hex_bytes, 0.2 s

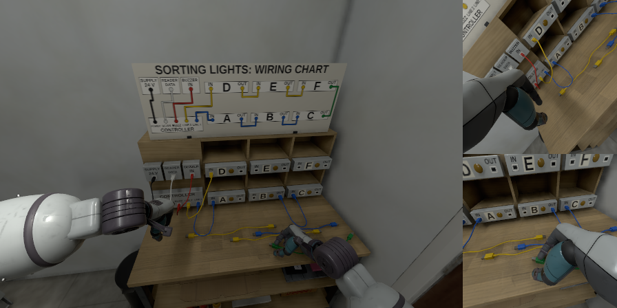R 189 660 423, -55 83 13, 30 6 95, 14, tips 21 33 153, 23 79 154, 9 54 92. L -237 511 386, -18 98 3, -14 0 -99, 11, tips 22 -36 153, 24 -80 155, 9 -55 93. Base. Head 0 29. Camera 695, 0 48 88, 100 0 0

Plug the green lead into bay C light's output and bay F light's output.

801812801800800800D818008008007F281B80A800800800800800800800800800E8F800800800800800800800800800800800800800800
